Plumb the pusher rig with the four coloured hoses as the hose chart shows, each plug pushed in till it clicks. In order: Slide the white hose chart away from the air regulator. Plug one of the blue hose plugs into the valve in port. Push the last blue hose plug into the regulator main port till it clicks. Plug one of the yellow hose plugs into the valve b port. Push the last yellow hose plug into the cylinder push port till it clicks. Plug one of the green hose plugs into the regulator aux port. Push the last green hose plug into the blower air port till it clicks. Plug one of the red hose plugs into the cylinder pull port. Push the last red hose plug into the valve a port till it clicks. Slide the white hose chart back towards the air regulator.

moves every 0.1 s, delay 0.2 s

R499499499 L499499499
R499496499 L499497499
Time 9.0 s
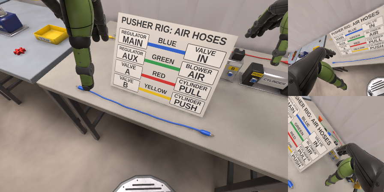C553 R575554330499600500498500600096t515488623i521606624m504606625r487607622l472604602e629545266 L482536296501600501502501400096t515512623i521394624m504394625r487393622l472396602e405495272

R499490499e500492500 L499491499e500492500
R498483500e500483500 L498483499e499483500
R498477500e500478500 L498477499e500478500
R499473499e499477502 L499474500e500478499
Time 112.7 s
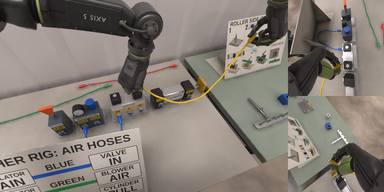C553 R602574373485586550569545443009t514533625i524557625m507558626r490543555l478542551e605521289 L495597333524590538563456565010t515466624i523441625m506441625r490457556l478458551e435522306

R474503509500494500500 L506540483494517501500
R472503508501495500500 L505541482494518502500
R472503508501495500500 L504542483495517502500
R472503509500495500500 L504542484497516503500
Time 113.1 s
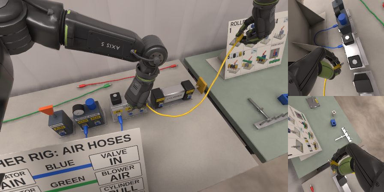C553 R592576378481585548574545450009t514533625i524557625m507558626r490543555l478542551e601522293 L500615326531593522578463550010t515466624i523441625m506441625r490457556l478458551e441532310

R474502508500495500500 L503537486498514503500
R479502505500496500500e486499509 L502530489499511502500e509529504
R486500503501497500500 L501521492499508502500e505526503
R491499501 L500512495500505501500
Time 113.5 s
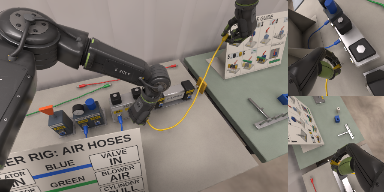C553 R581578382477585547577545455009t514533625i524557625m507558626r490543555l478542551e594522297 L501632320530595511589468534010t515466624i523441625m506442625r490457556l478458551e446543312

R495499500500499500500 L500505497t502473488i499512495
R498499499 L500501497500501500500
hold
L499499499
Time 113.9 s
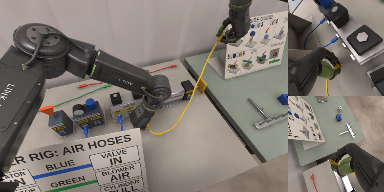C553 R579578383476585546578545457009t514533625i524557625m507558626r490543555l478542551e593522298 L502636319530595510590469529010t515466624i524441625m506441625r490457556l478458551e448547313

hold
hold
R498498498 L498499499
hold
L498499500
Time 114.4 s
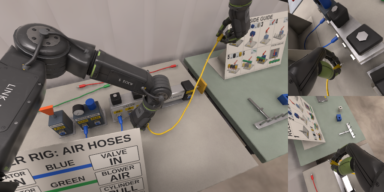C553 R579578383476585546578545457009t514533625i524557625m507558626r490543555l478542551e593522298 L502636319530595510590469529010t515466624i524441625m506442625r490457556l478458551e448547312

R499498499
Lt501474489
Rt505529488m499485492
hold
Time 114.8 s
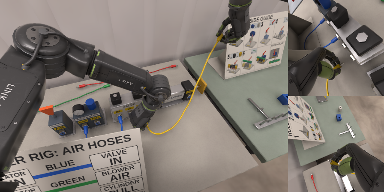C553 R579578383476585546578545457009t514533625i524557625m507558626r490543555l478542551e593522298 L502636319530595510590469529010t515466624i524441625m506442625r490457556l478458551e447547313

hold
hold
hold
hold
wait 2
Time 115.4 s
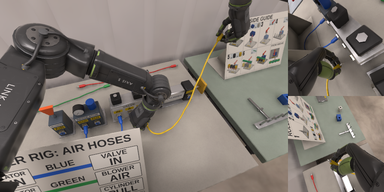C553 R579578383476585546578545457009t515533625i524557625m508558626r490543555l478542551e593522298 L502636319530595510590469529010t515466624i524441625m506442625r490457556l478458551e447547313

hold
hold
hold
hold
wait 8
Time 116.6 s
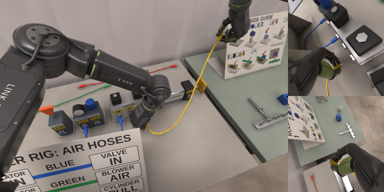C553 R579578383476585546578545457009t515533625i524557625m508558626r490543555l478542551e593522298 L502636319530595510590469529010t515466624i524441625m506442625r490457556l478458551e447547313

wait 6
Lt500474489
hold
hold
Rt505529488
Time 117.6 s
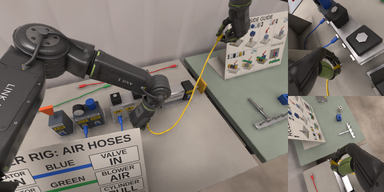C553 R579578383476585546578545457009t515533625i524557625m508558626r490543555l478542551e593522298 L502636319530595510590469529010t515466624i524441625m506441625r490457556l478458551e447547313

hold
hold
hold
hold
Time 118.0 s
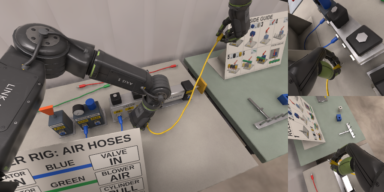C553 R579578383476585546578545457009t516533625i524557625m508557625r490543555l478542551e593522298 L502636319530595510590469529010t514466624i524441625m506441625r490457556l478458551e447547313

hold
hold
hold
hold
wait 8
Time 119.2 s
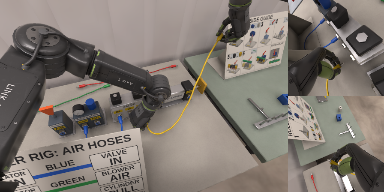C553 R579578383476585546578545457009t516533625i524557625m508557625r490543555l478542551e593522298 L502636319530595510590469529010t514466624i524441625m506441625r490457556l478458551e447547313

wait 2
L498499502500501500500
L497499506
L495499510499502500500
L494499512498503500500
L495499511499503499500
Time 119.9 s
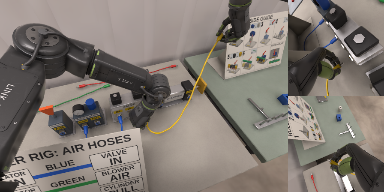C553 R579578383476585546578545457009t516533625i524557625m508557625r490543555l478542551e593522298 L501636321530595509591469528010t514466624i524441625m506441625r490457556l478458551e447547313

L497499508500502499500
hold
L499498500
hold
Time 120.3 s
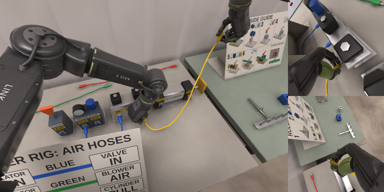C553 R579578383476585546578545457009t516533625i524557625m508557625r490543555l478542551e593522298 L500636326531595506592469526010t514466624i524441625m506441625r490457556l478458551e446548312

hold
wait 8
Lt502474489i498513495m500515492
hold
hold
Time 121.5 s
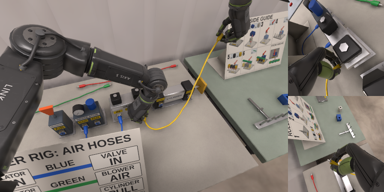C553 R579578383476585546578545457009t516533625i524557625m508557625r490543555l478542551e593522298 L499636326531595506592469526010t514466624i524441625m506441625r490457556l478458551e445548313

hold
hold
hold
hold
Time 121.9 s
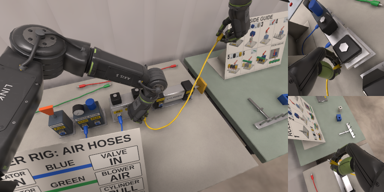C553 R579578383476585546578545457009t516533625i524557625m508557625r490543555l478542551e593522298 L499636326531595506592469526009t514466624i524442625m509441625r490457556l478458551e445548313

hold
Lt503473489
hold
hold
hold
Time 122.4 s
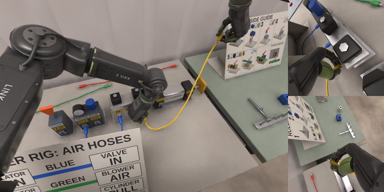C553 R579578383476585546578545457009t516533625i524557625m508557625r490543555l478542551e593522298 L499636326531595506592469526009t515466624i524442625m509442625r490457556l478458551e445548313

hold
L499500501
L498500502
L498499503
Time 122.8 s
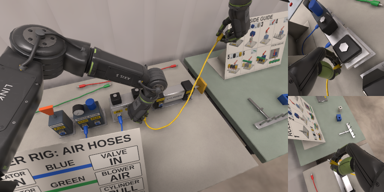C553 R579578383476585546578545457009t516533625i524557625m508557625r490543555l478542551e593522298 L499636326531595506592469526010t515466624i524442625m509442625r490457556l478458551e446548313

L498499503
L498499504
L498499504
L498499504t504473489i497512496m496515492
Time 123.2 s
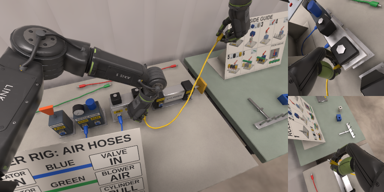C553 R579578383476585547578545457009t516533625i524557625m508557625r490543555l478542551e593522299 L499637328530595506592469526010t515466624i524441625m509442625r490457556l478458551e445548313

hold
hold
hold
L498499501
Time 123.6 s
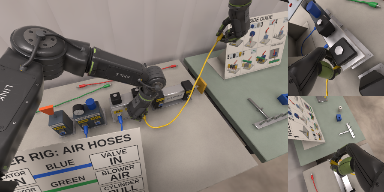C553 R579578383476585546578545457009t516533625i524557625m508557625r490543555l478542551e593522299 L499637328531595506592469526010t515466624i523441625m505442625r490457556l478458551e445548313

hold
L498499503
L498498504m501514493
L498498505
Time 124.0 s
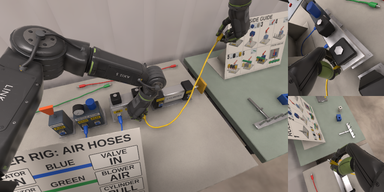C553 R579578383476585546578545457009t516533625i524557625m508557625r490543555l478542551e593522299 L499636329531595506592469526010t514466624i523441625m504442625r490457556l478458551e445548313

L497498507
hold
L498499505
L498499505
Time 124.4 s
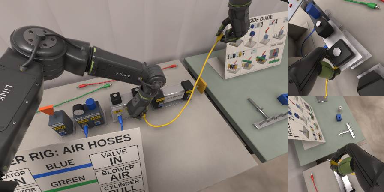C553 R579578383476585547578545457009t516533625i524557625m508557625r490543555l478542551e593522299 L499636330531595505592469526010t515466624i523441625m507442625r490457556l478458551e445548313

hold
hold
L498498504501500500500
hold
L498499503t502486496i499507498m499507497
